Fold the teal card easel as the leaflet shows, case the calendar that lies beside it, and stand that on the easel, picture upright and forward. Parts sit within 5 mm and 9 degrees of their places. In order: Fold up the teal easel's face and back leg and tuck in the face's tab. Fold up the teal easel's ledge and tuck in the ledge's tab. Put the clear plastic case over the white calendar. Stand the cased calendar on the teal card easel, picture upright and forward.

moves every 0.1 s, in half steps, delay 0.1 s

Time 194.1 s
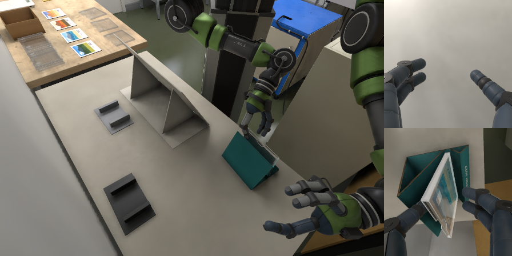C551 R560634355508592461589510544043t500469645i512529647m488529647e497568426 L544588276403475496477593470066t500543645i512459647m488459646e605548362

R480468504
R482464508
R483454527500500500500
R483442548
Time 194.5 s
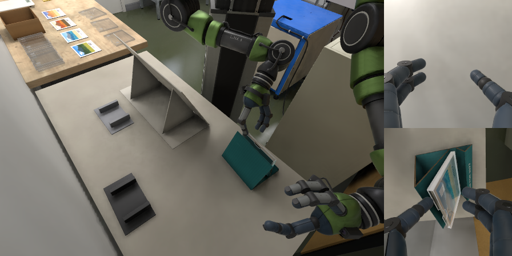C551 R557628356508592461589510544043t500469645i512529647m488529647e493568428 L544588276403475496477593470066t500543645i512459647m488459646e605548362

R483430568
R483426574
R487444557
hold
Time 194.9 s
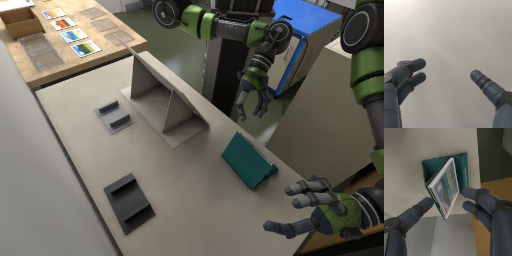C551 R555618365508592461589510544043t500469645i512529647m488529647e487567430 L544588276403475496477593470066t500543645i512459647m488459646e605548362

hold
hold
hold
hold
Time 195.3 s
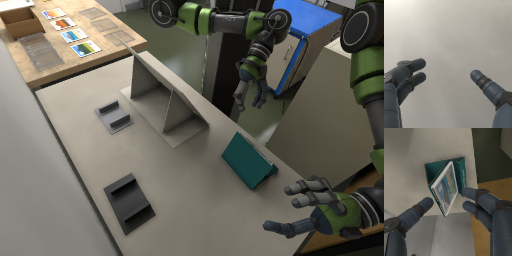C551 R554615369508592461589510544043t500469645i512529647m488529647e485567431 L544588276403475496477593470066t500543645i512459647m488459646e605548362

L500498504
hold
hold
hold
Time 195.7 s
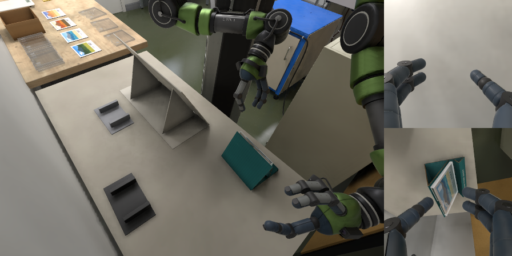C551 R554615369508592462589510544043t500469645i512529647m488529647e485567431 L544588277403475496477593470066t500543645i512459647m488459646e605548363

hold
hold
hold
hold
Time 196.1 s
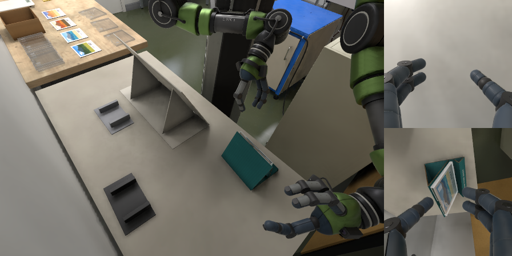C551 R554615368508592462589510544043t500469645i512529647m488529647e485567431 L544588277403475496477593470066t500543645i512459647m488459646e605548362

hold
hold
hold
hold
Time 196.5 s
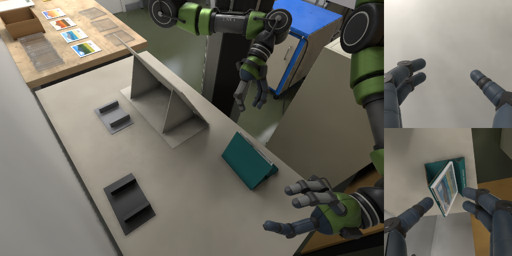C551 R554615368508592462589510544043t500469645i512529647m488529647e485567431 L544588277403475496477593470066t500543645i512459647m488459646e605548362

done
